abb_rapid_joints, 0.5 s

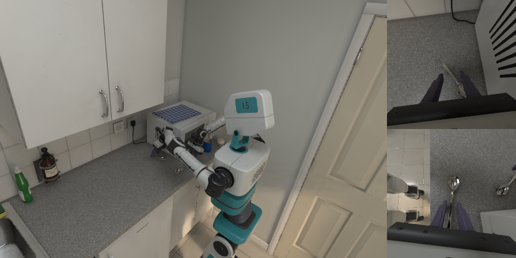R joints 113 38 -126 110 -71 40 -19, 449 -78 33, 9 41 -91, 98 -21 0, 30. L joints 100 -8 -123 42 -78 59 54, 689 5 49, 42 3 -91, 6 -100 0, 52. Torso joints 395. Camera -302 992 1031, 50 -73 -47, -79 -60 10
T_ROB_R: MoveAbsJ [112.8,38.0,-126.4,110.2,-70.7,40.0,-19.4], vmax, fine, tool0;
T_ROB_R: g_MoveTo 29.6;
T_ROB_L: MoveAbsJ [99.6,-7.7,-123.5,42.0,-77.9,59.1,54.2], vmax, fine, tool0;
T_ROB_L: g_MoveTo 51.9;
Set_torso [394.7];

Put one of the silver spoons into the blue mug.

T_ROB_R: MoveAbsJ [110.8,37.1,-126.5,108.9,-71.4,39.0,-20.3], vmax, fine, tool0;
